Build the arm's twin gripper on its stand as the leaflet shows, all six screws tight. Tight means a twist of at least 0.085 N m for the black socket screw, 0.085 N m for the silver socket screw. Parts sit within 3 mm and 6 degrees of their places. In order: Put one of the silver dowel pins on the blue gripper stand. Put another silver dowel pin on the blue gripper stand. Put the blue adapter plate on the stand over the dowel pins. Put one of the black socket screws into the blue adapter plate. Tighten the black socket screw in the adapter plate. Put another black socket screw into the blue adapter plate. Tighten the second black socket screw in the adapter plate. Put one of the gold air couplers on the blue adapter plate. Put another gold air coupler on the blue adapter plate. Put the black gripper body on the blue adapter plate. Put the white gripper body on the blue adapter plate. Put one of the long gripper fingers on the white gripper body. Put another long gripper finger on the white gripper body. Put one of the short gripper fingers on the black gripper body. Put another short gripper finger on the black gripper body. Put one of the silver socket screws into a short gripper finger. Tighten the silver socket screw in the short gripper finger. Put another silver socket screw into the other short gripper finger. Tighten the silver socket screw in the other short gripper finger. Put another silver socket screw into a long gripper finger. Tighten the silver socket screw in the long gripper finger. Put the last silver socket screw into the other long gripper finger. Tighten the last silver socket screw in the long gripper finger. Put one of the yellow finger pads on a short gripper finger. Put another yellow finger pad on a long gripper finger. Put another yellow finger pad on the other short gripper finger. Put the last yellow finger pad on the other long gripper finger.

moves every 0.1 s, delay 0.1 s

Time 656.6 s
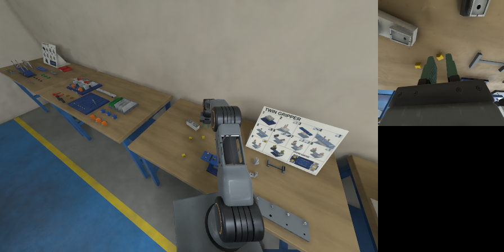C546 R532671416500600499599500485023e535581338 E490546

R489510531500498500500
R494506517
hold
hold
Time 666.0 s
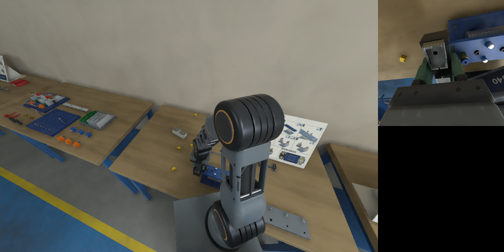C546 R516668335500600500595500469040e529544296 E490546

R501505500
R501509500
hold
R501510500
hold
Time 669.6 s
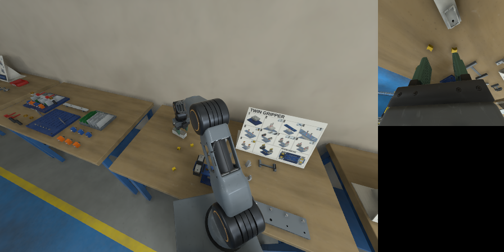C546 R489659393500600499580500560048e515567325 E490546

R479524544501481501500
R483526536501485500500
R489527524501490500500
R494524513501494500500
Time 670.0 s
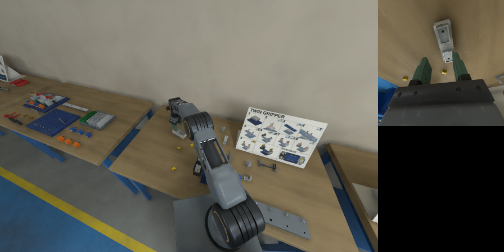C546 R480669411500600499559501580048e510592337 E490546

R498513505
hold
hold
hold
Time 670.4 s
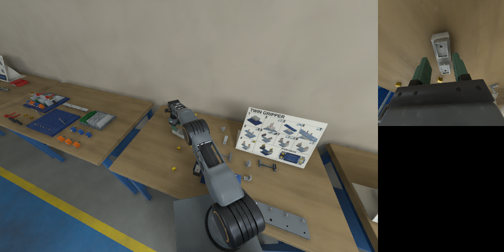C546 R478675414501600499555500584048e509601339 E490546

R500500500500500501515
hold
R501500500500500500500
hold
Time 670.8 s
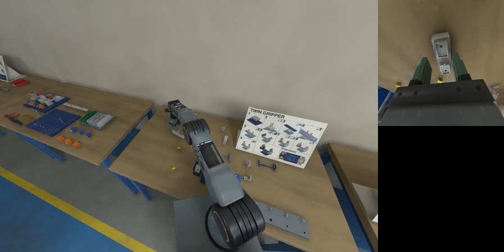C546 R478675414500600500555501584048e509601339 E490546

hold
hold
hold
hold
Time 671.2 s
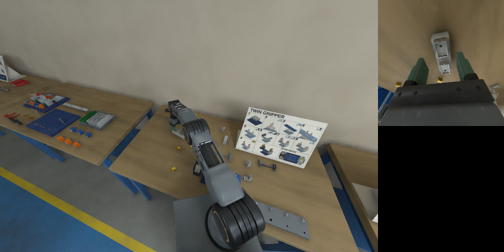C546 R478675414500600500555500584063e509601339 E490546

R502502499
R509508496
R514513493
R512514494
R506514497
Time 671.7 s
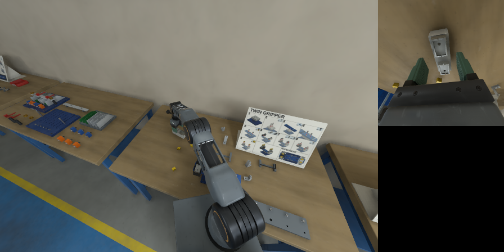C546 R481678413500600500555500584063e510598339 E490546

R502517499
R500518500
R500517500
R500514500
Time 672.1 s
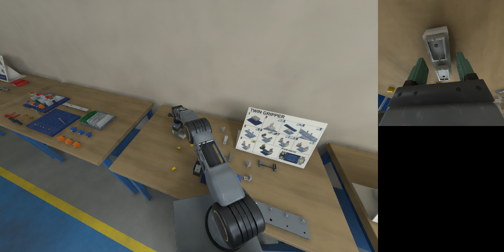C546 R483685412500600499555500584063e511600340 E490546

R500508500
hold
hold
R500499500500500500460
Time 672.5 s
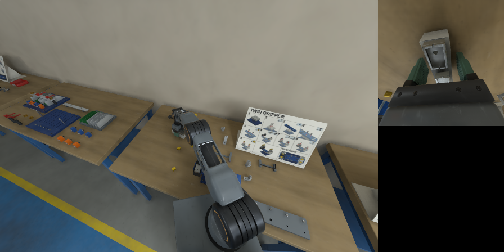C546 R483688412500600500555500584063e510603340 E490546

R500499500500500500460
R500500500500500500460
R500500500500500500460
R500500500500500500460
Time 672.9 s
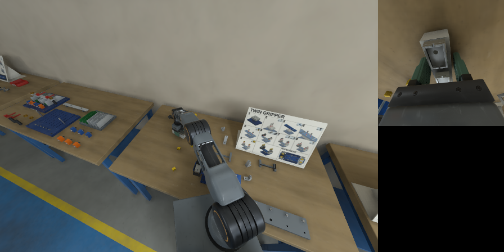C546 R483688412500600500555500584046e510603340 E490546

R500500500500500500460
R500499500
R502489497500501500500
R505476493500503500500
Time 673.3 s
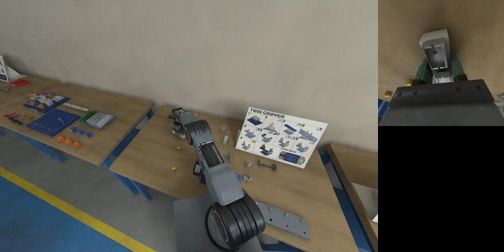C546 R483688412500600499555500584040e510603340 E490546

R513465484500507500500
R522462474500511500500
R529464466500514500500
R531468462499515500500
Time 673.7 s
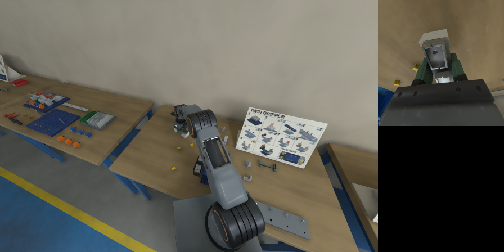C546 R490675404500600500564500577040e513585336 E490546

R532472461499517500500
R532474461500518500500
R534476459500520500500
R534477458499520500500
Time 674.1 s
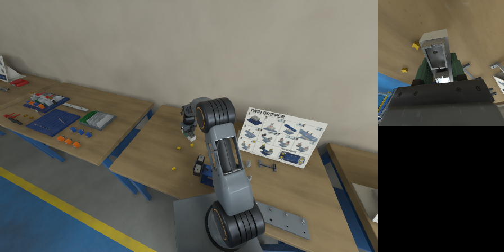C546 R503664388499600501581500558040e521564324 E490546

R534479459499520500500
R534480459499520500500
R534481458500520500500
R535483457500520500500
